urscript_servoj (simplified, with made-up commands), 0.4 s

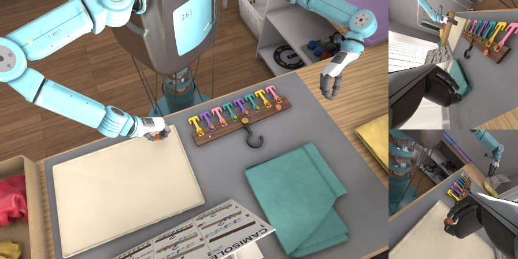R joints 66 102 -107 126 112 -23 -71, 244 -355 62, 0 0 -100, 47 88 0, 15, tips 15 31 124, 24 62 125, 7 60 125. L joints 65 16 -39 50 87 -73 -106, 634 96 147, 44 -26 -86, 34 94 -10, 10, tips 15 -34 124, 21 -59 125, 4 -59 125. Torso joints 318. Base. Camera 651 -587 880, -34 35 -87, 77 63 -5
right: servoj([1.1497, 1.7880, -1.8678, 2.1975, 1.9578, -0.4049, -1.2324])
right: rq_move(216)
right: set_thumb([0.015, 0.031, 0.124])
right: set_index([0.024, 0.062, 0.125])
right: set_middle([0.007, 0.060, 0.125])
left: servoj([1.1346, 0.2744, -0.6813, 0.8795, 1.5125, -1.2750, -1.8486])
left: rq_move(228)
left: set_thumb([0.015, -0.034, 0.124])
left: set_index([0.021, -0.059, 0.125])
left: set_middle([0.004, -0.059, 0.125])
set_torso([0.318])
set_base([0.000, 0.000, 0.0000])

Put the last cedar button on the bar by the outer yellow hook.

right: servoj([1.1278, 1.5365, -1.7019, 2.2136, 1.4804, -0.4471, -0.5670])
right: rq_move(254)
right: set_thumb([0.015, 0.039, 0.122])
right: set_index([0.023, 0.057, 0.124])
right: set_middle([0.007, 0.057, 0.124])
left: servoj([1.1346, 0.2744, -0.6809, 0.8790, 1.5131, -1.2753, -1.8494])
left: rq_move(227)
